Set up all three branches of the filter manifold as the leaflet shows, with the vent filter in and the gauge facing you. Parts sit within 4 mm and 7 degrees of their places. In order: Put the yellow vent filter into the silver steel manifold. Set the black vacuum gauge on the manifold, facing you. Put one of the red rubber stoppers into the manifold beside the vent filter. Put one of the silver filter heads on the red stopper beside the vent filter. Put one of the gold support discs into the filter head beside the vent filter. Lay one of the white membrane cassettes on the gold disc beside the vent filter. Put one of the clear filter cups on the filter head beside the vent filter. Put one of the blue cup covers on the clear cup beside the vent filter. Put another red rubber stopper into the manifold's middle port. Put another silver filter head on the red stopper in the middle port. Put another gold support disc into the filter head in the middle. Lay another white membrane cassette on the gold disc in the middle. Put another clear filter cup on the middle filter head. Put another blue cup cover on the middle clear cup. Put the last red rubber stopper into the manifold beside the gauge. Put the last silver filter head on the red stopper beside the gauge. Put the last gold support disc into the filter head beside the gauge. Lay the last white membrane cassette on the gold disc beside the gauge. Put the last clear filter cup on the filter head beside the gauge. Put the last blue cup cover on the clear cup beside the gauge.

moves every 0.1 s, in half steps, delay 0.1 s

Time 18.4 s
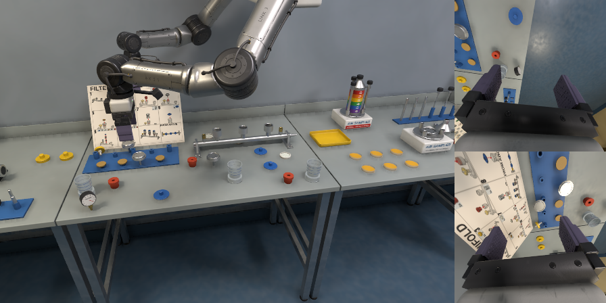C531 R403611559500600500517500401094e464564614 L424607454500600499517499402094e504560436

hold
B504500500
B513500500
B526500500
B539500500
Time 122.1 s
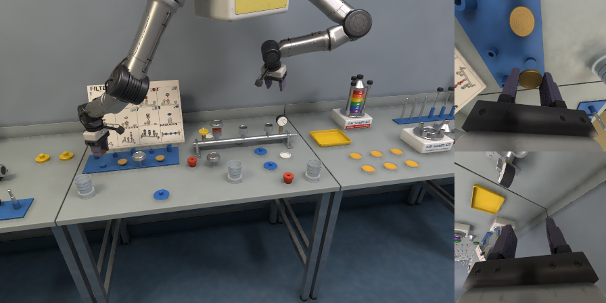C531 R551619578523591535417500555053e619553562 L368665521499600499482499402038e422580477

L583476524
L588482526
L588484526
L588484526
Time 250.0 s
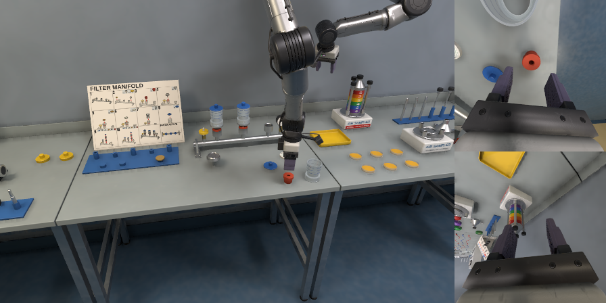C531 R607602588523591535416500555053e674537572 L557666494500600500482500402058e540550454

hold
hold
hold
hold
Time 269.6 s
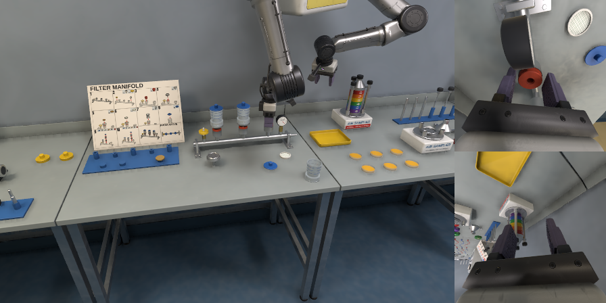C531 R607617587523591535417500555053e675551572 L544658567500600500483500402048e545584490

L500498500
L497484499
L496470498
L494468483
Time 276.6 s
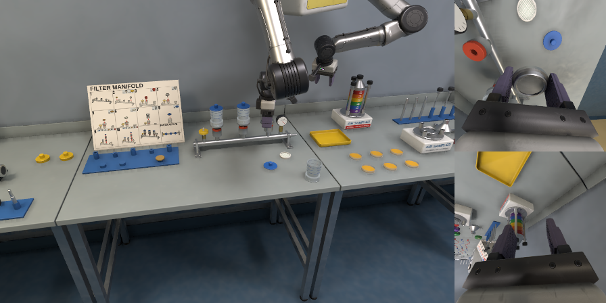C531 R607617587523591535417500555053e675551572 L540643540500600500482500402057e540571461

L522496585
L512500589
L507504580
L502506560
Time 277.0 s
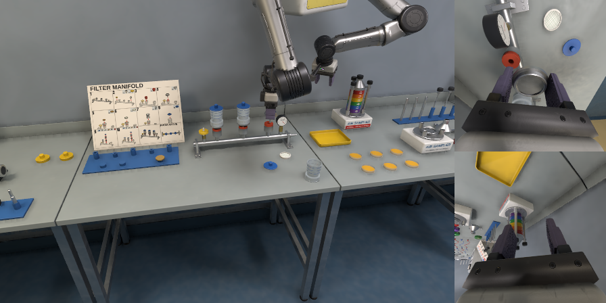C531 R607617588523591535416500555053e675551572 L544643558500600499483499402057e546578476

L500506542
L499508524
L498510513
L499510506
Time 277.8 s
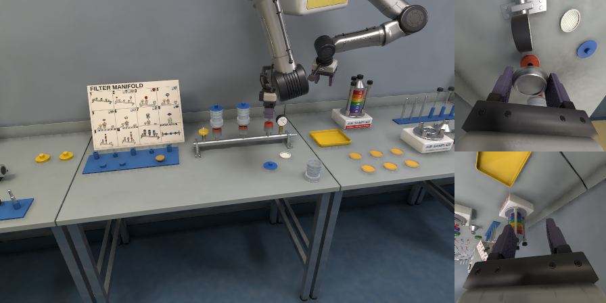C531 R607617587523591535417500555053e675551572 L544647567500600499482500402057e547583487

hold
L500500500
L501502502
L501504502
L501506502
L501506502
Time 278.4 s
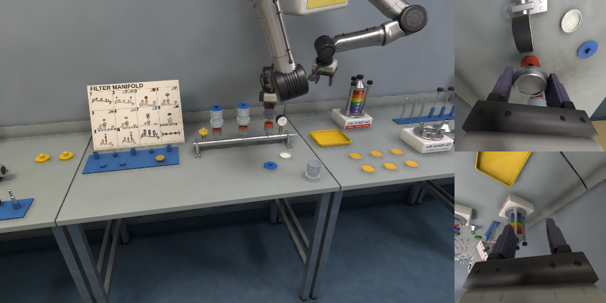C531 R607617587523591535416500555053e675551572 L544647567500600500482500402057e547583487

L502504499
L502502499e493502500
L499504498
L498506501
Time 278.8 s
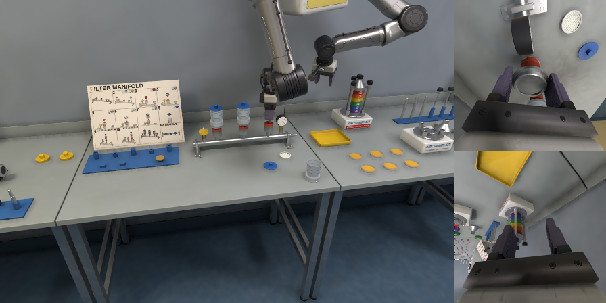C531 R607617587523591535417500555053e675551572 L545648567500600499482500402057e547583487

L498506501
L500506500
L501510502
L500498500
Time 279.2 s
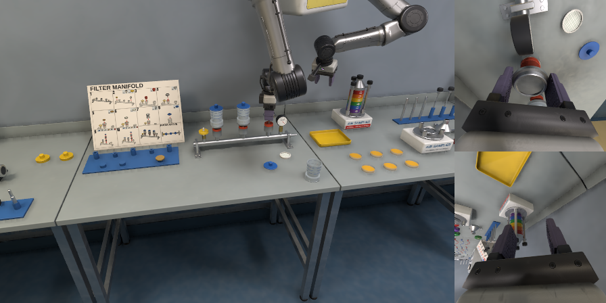C531 R607617587523591535416500555053e675551572 L544649567500600499482499402057e546583488

L501498502
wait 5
L500500500
hold
L500502500
L500504500
L500508500
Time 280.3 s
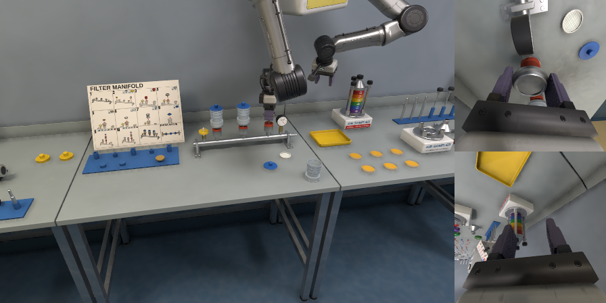C531 R607617587523591535416500555053e675551572 L544649567500600499482500402057e546583488

L500510500
L500498500
hold
hold
L500500500
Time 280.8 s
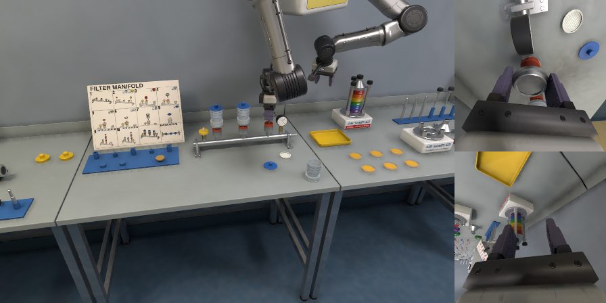C531 R607617587523591535417500555053e675551572 L544649567500600500482500402057e546583487

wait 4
L502498499
L502500499
L502502499
L503504501
L503506501
L503510501
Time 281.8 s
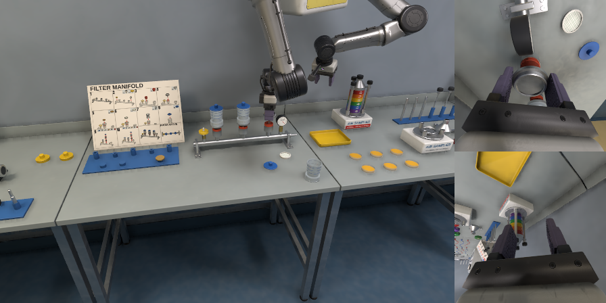C531 R607617587523591535416500555053e675551572 L544649567500600499482499402057e546583487

L501500502
hold
hold
L502500499
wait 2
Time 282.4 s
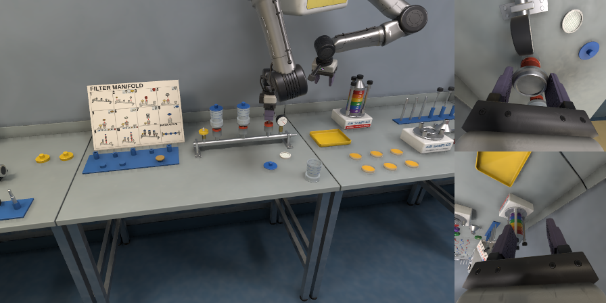C531 R607617587523591535417500555053e675551572 L544649567500600500482500402057e546583487

hold
L500500500
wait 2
L500502500
L500504500
L500506500
L500510500
L500512500
L501498502
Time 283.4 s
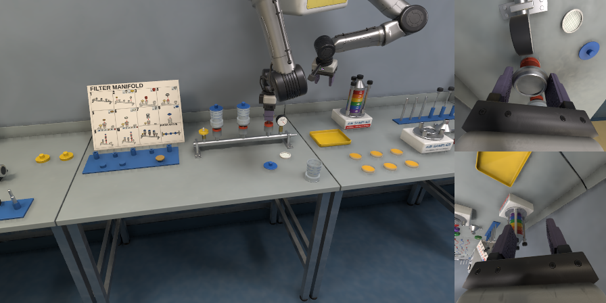C531 R607617587523591535416500555053e675551572 L544650567500600499482499402057e546583488

hold
hold
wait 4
L500502500
L500504500
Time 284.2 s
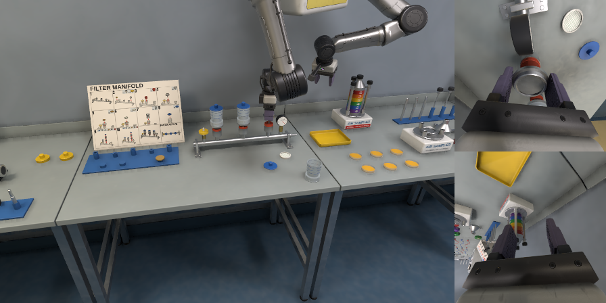C531 R607617587523591535417500555053e675551572 L544649567500600499482499402057e546583488

L500506500
L500506500
L501504502
L501504502
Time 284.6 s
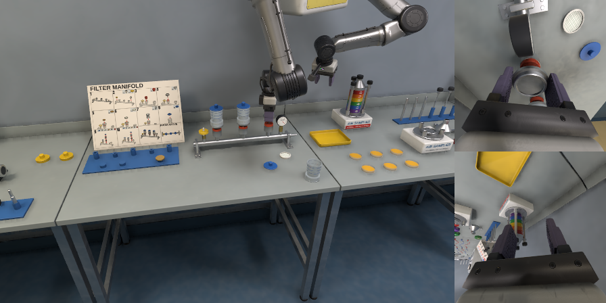C531 R607617587523591535417500555053e675551572 L544651567500600500482500402057e546583488

L500504500
L500504500
L500504500
L500506500
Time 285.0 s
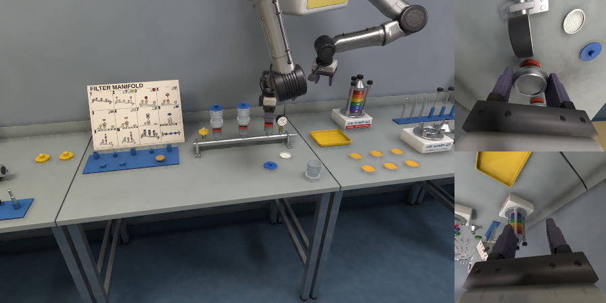C531 R607617587523591535417500555053e675551572 L544652567500600499482500402057e546584488

L501506502
L501504502
L500504500
L500504500
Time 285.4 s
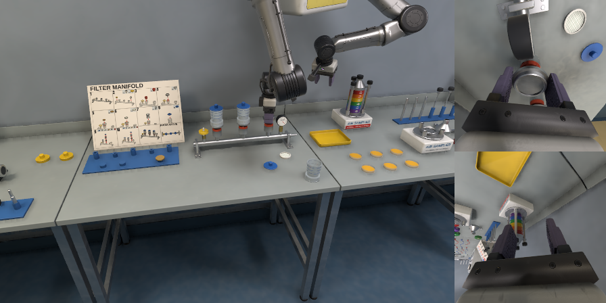C531 R607617587523591535417500555053e675551572 L544653567500600499482499402057e546584489

L500504500
L500504500
L501506502
L501506502
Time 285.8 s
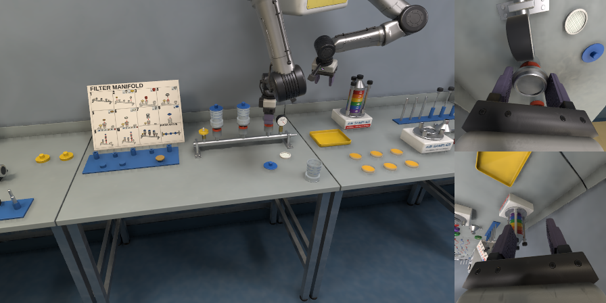C531 R607617587523591535417500555053e675551572 L544654567500600499482500402057e546584489

L500504500
L500504500
L500504500
L501504502
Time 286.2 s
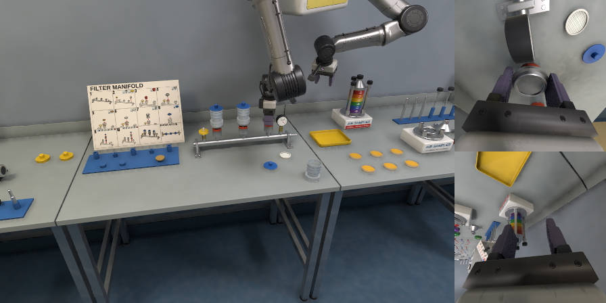C531 R607617587523591535417500555053e675551572 L544655567500600499482500402057e546584489

L501504502
L501506502
hold
L500504500
L501504502
L502504503
L503504501
L502504499
hold
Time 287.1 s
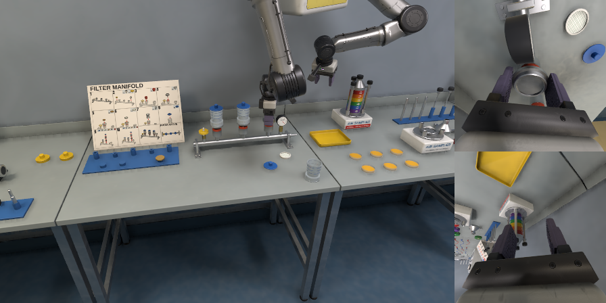C531 R607617587523591535417500555053e675551572 L544655567500600499483499402057e546584489

L500504500
hold
L499504498
L497504499
L497504502
L499504503
hold
L498506504
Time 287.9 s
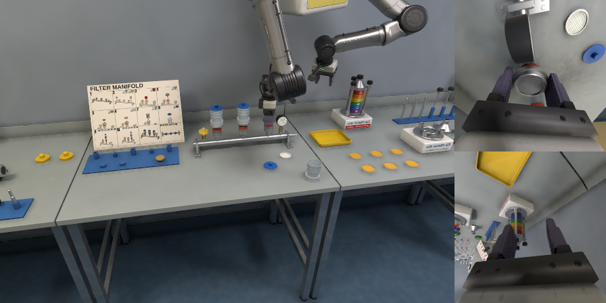C531 R607617587523591535416500555053e675551572 L544655567500600499483499402057e546584489

L500504504
L503504505
hold
L504504502
hold
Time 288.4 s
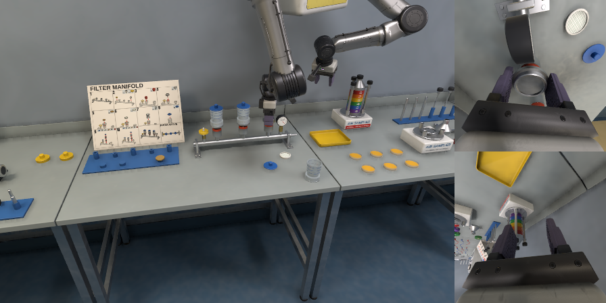C531 R607617587523591535416500555053e675551572 L544655567500600499483499402057e546584490

L506504501
L506504499
L505504497
hold
L504504495
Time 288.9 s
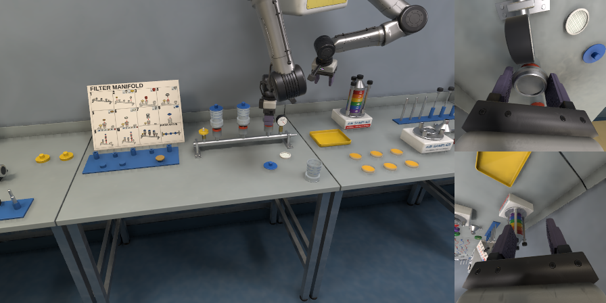C531 R607617588523591535417500555053e675551572 L544655567500600499482499402057e546584489

L503504493
L503506493
L500506493
L499506494
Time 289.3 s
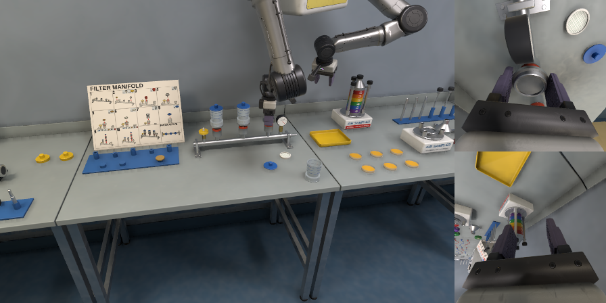C531 R607617588523591535417500555053e675551572 L544655567500600500483500402057e546584489

hold
L497506495
L495506496
L494504499
hold
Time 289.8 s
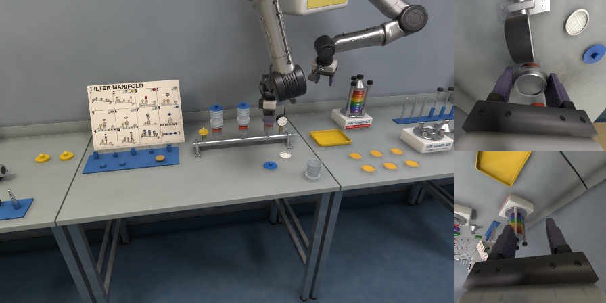C531 R607617588523591535417500555053e675551572 L544655567501600500483500402057e546584489

L496506500
L497506502
L496504505
L498504504
L500504504
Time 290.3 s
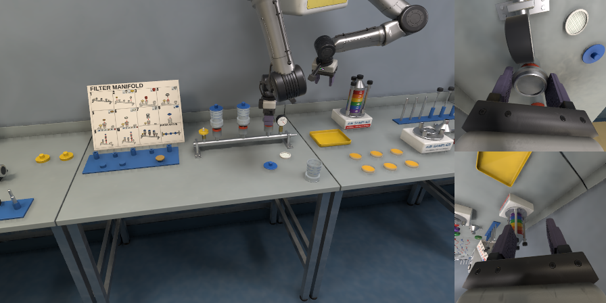C531 R607617587523591535416500555053e675551572 L544655567501600499483499402057e546584489

hold
L502504503
L504504502
L506504501
hold
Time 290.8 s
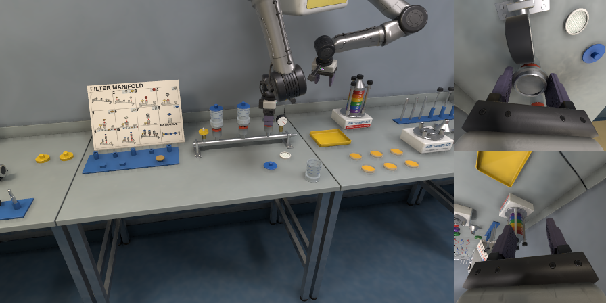C531 R607617587523591535417500555053e675551572 L544655567500600499483499402057e546584490

L506504499
hold
L507504496
L505504497
L502506496
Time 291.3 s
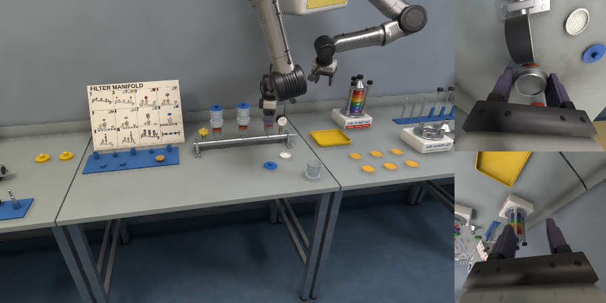C531 R606617587523591535417500555053e675551572 L544655567500600500482499402057e546584489

hold
L503506498
L503504498
L502504496
L501506497500502500500
L502506499500504500500
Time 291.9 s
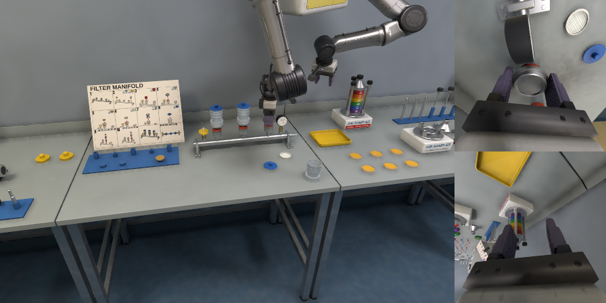C531 R607617588523591535416500555053e675551572 L544655567500600500483500402057e546584489

L503504498
L501504497500496500500
L501506497500492500500
L502506499500496500500
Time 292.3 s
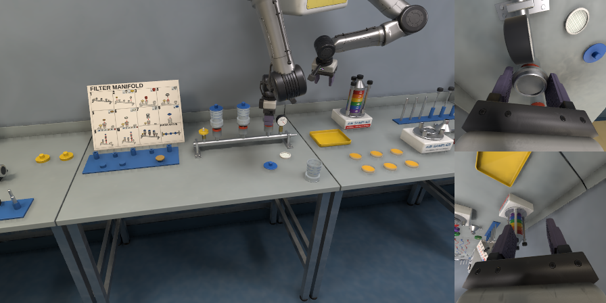C531 R607617587523591535417500555053e675551572 L544655567500600500482500402057e546584489

L502504499500504500500
L501504497500508500500
hold
L502506499499498498500
